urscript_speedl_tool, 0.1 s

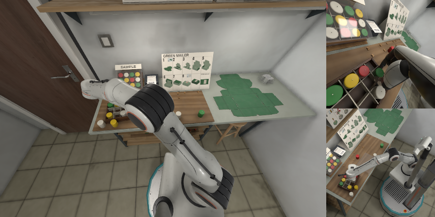R -246 629 487, 0 100 1, 83 -1 55, 19, tips 21 39 176, 22 95 177, 9 64 89, -15 61 79, -31 60 72. Camera 697, 0 81 59, 100 0 0

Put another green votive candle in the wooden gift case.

speedl(in_tool([0.000, 0.000, 0.000, 0.00, 0.00, 0.00]), a=5)
rq_move(246)
set_thumb([-0.005, -0.045, 0.005])
set_index([-0.005, 0.041, 0.006])
set_middle([0.000, 0.000, 0.000])
set_ring([0.000, 0.000, 0.000])
set_little([0.000, 0.000, 0.000])
